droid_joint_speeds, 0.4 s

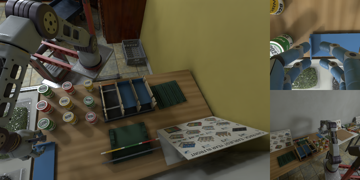R joints 78 34 76 0 71 -22, 452 -622 930, 0 1 -100, 56 -83 -1, 16, tips 18 -16 147, 18 16 146, -18 16 146, -18 -16 147. Torso joints 261. Base. Camera 791 -529 1561, -6 47 -88, 93 34 12

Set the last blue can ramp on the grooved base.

[0.09, 0.06, 0.14, 0.00, -0.20, -0.09, 0.87, 0.000, 0.000, 0.000, 0.000, 0.000, 0.000, 0.000, 0.000, 0.000, 0.000, 0.000, 0.000, 0.000, 0.000, 0.000, 0.000]
